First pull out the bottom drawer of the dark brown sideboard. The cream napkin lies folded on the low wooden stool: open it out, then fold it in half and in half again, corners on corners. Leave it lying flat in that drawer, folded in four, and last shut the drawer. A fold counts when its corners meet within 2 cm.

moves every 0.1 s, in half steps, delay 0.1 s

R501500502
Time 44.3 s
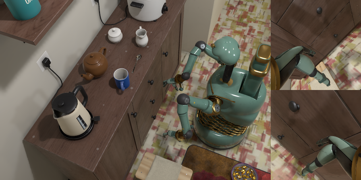C557 R516917523500600500409500542081t513490603i518589604m503590605e566847553 L513925430500600500591500458081t513510603i518411604m503411605e529841452

L501502502
R502498499e500506500 L503506500e500508500
Re503510500 L503512500e500516500
Re507512502 L500520500e498524501
R501498502e510516503 L500526500e498530501
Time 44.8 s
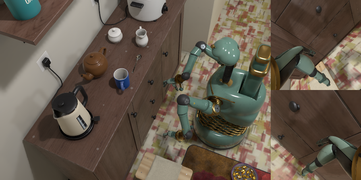C557 R516917523500600500409500542081t513490603i518589604m503590605e567848553 L513927430500600500591500458081t513510603i518411604m503411605e529842452

Re510520503 L503530500e500534500
Re511524504 L503534500e500536500
Re512526503 L501538502e498540501
Re511528501 L500540500e498542501
Re511528501 L500538500e498542501
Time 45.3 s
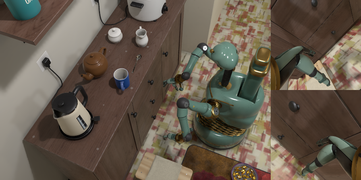C557 R516917523500600500409500542081t513490603i518589604m503590605e570853554 L513937430500600500591500458081t513510603i518411604m503411605e529852452

Re511528501 L501538502e498540501
Re508528501 L501536502e498538501
Re507526499 L502532499e500536500
R501502502e506522498 L502528499e500530500
Re504518499 L501522502e500524500
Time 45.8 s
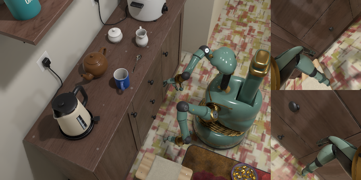C557 R516917523500600500409500542081t513490603i518589604m503590605e573860555 L513947430500600500591500458081t513510603i518411604m503411605e529862452

L501516502e497518500
L500510500e497512500
hold
hold
hold
hold
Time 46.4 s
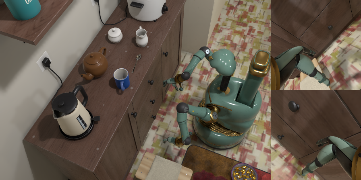C557 R516917523500600500409500542081t513490603i518589604m503590605e574862555 L513950430500600500591500458081t513510603i518411604m503411605e529866452

L495500517502512506500t500494501i500506501m500507500
L489502537503526510500t500488501i500512501m500512500
L481504553505540516500t500492501i500506501m500511500
L475506565506550521500t500495500i500504500m500505500
L472506571507552522500t500498500
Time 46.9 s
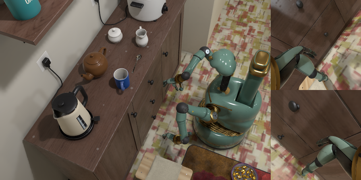C557 R516917523500600500409500542081t513490603i518589604m503590605e574862555 L509950439492600504578509438067t513501605i518420606m503422605e529866452

L471506574507554522500t500488501i500509501m500503500
L472508571507554522500t500498500i500500499m500501500
L470510569507554522500t500489500i500506500m500505500
L469512570509554521500t500504499i500498499m500499500
L469514570509554521500m500499500
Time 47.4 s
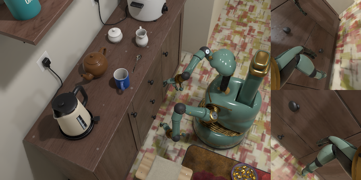C557 R516917523500600500409500542081t513490603i518589604m503590605e574862555 L501953459477596518535526410054t513492605i518426606m504425605e526870454

L468514569507554522500
L469514568507554522500
L469516568507552522500
L469518568507550522500
L470528565508544519500
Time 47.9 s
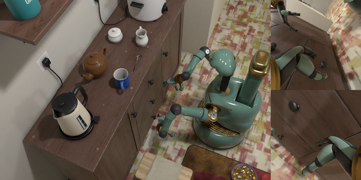C557 R516917523500600500409500542081t513490603i518589604m503590605e574862555 L492957478474589538482534408062t513498604i518423605m504423605e521880458

L470538559507534515500
L478542543502518509500
L485540530
L489534521
L492528516
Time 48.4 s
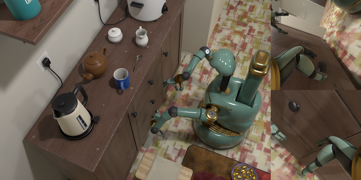C557 R516917523500600500409500542081t513490603i518589604m503590605e574862555 L486967491475585546460534415062t513498604i518423605m504423605e517895462

L496520511
L498512507
L498506504
hold
hold
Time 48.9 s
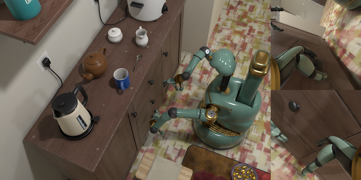C557 R516917523500600500409500542081t513490603i518589604m503590605e574862555 L484971493475585546460534415062t513498604i518423605m504423605e517900463

L502498499
Lt500495500i500505500m500504500
Lt500494500i500506500m500505500
Lt500494500i500506500m500505500
Lt500495500i500506500m500505500
Lt500495500i500506500m500505500
Lt500495500i500505500m500505500
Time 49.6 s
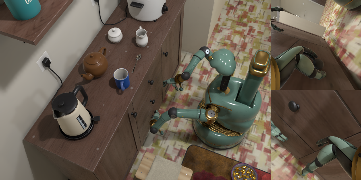C557 R516917523500600500409500542081t513490603i518589604m503590605e574862555 L484971493475585546461534415049t513492604i518430605m504429605e517900463

Lt500496500i500505500m500505500
Lt500496500i500505500m500505500
Lt500496500i500504500m500505500
Lt500496500i500504500m500505500
Lt500496500i500504500m500505500
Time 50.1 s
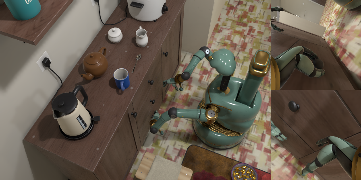C557 R516917523500600500409500542081t513490603i518589604m503590605e574862555 L484971493475585546461534415035t513485604i518438605m504437605e517900463

Lt500501500i500504500m500505500
Lt500502500i500504500m500505500
Li500499500m500505500
Lm500505500
Lm500505500
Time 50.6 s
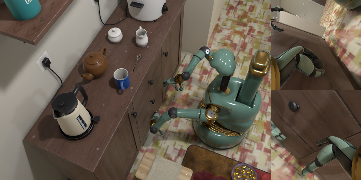C557 R516917523500600500409500542081t513490603i518589604m503590605e574862555 L484971493475585546461534415031t513486604i518442605m504444605e517900463

Lm500505500
Lm500505500
Lm500505500
Lm500506500
Lt500497500i500501500m500501499
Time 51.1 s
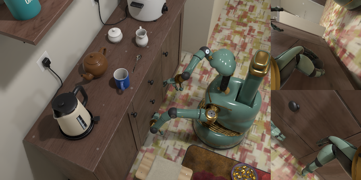C557 R516917523500600500409500542081t513490603i518589604m503590605e574862555 L484971493475585546461534415028t513486604i518440605m504452606e517900463

Lt501486497i500508498m500504497
Lt502475494i499515496m500507495
Lt503469490i499518494m500511495
L512498496m501511495
L523496490t503470489i500519493m501512494
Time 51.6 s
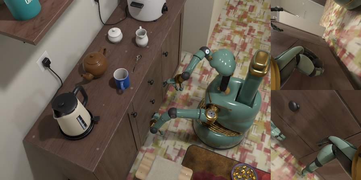C557 R516917523500600500409500542081t513490603i518589604m503590605e574862555 L485971493475585546460534415021t513482604i517444605m503453605e517900463

L542496482
L559496474i500518494
L574494467
L583494463
L587494459
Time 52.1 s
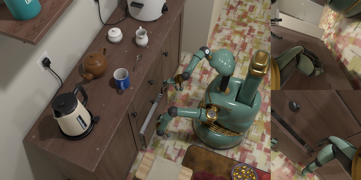C557 R516917523500600500409500542081t513490603i518589604m503590605e574862555 L497972487474585546461534414020t510482604i519445605m502453605e517894462

L587494459
L589496461
L589496461t507470489i498518493
L587494459
L587494459
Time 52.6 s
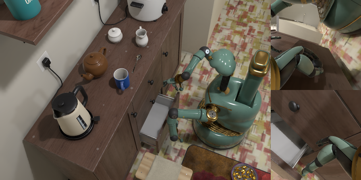C557 R516917523500600500409500542081t513490603i518589604m503590605e574862555 L519972477474585546461534415020t511481604i518444605m502453605e517891457

L587496459
L586494460
L575494466
L560494473
L542494479
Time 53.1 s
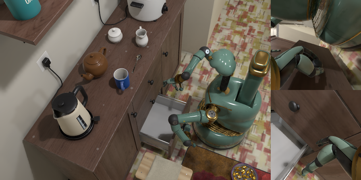C557 R516917523500600500409500542081t513490603i518589604m503590605e574862555 L539972468474585546460534415020t512481604i517445605m502453605e517896449

L532494485
hold
L511494494
hold
hold
L500500500500500500500
